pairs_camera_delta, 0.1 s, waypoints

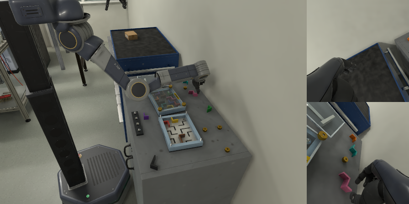R 242 -69 1088, 25 70 66, -5 -68 73, 11, tips 15 28 124, 15 65 126, 6 44 74, -10 40 66, -21 39 59. L -233 -586 1216, 0 80 60, -90 27 -36, 96, tips 15 12 123, 21 -106 124, 4 -106 125, -13 -107 122, -28 -104 102. Base. Camera 643, 0 -80 -60

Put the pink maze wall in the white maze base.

R: position x=+0 y=+5 z=+2 rotation rx=+0.0 ry=+0.1 rz=-0.1 thumb thumb_x=+0 thumb_y=+1 thumb_z=+0 index index_x=+0 index_y=+1 index_z=+0 middle middle_x=+1 middle_y=+0 middle_z=-2 ring ring_x=+0 ring_y=+0 ring_z=+0 little little_x=+0 little_y=+0 little_z=-1 | L: position x=+0 y=+1 z=+0 | base forward=+0 left=+0 turn_left=+0.0
